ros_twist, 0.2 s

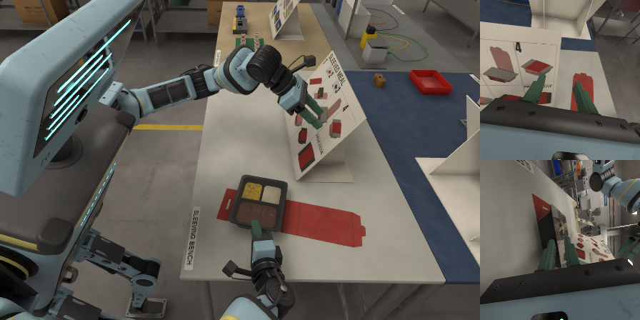R 509 54 922, -22 95 -22, -2 22 98, 18. L 659 298 1116, 76 -11 -64, -14 -99 0, 55. Base. Camera 499 -370 1593, -5 71 -70, 100 9 1

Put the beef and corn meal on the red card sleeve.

right_twist: {linear: {x: -0.006, y: -0.006, z: -0.034}, angular: {x: -0.63, y: -0.23, z: 0.01}}
right_gripper: {position: 0.025}
left_twist: {linear: {x: 0.000, y: 0.000, z: 0.000}, angular: {x: 0.00, y: 0.00, z: 0.00}}
left_gripper: {position: 0.055}
cmd_vel: {linear: {x: 0.000, y: 0.000}, angular: {z: 0.00}}
